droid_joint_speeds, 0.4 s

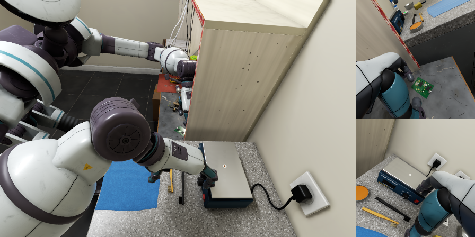R joints 64 81 -5 122 75 -82 32, 633 -458 225, 0 0 -100, 100 0 0, 119, tips 21 -14 152, 30 130 154, 6 130 155. L joints 106 33 -69 107 83 -67 -4, 679 -64 54, -8 -1 -100, -28 96 1, 27, tips 24 -25 133, 25 -91 135, 9 -54 93. Torso joints 273. Camera 590 -657 647, 7 71 -70, 100 -3 8

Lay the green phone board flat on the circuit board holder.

[0.00, 0.00, 0.00, 0.00, 0.00, 0.00, 0.00, 0.00, 0.000, 0.000, 0.000, 0.000, 0.000, 0.000, 0.000, 0.000, 0.000, -0.01, 0.04, -0.05, 0.22, -0.56, 0.02, 0.96, 0.77, 0.000, 0.000, 0.000, 0.000, 0.000, 0.000, 0.000, 0.000, 0.000, -0.001]
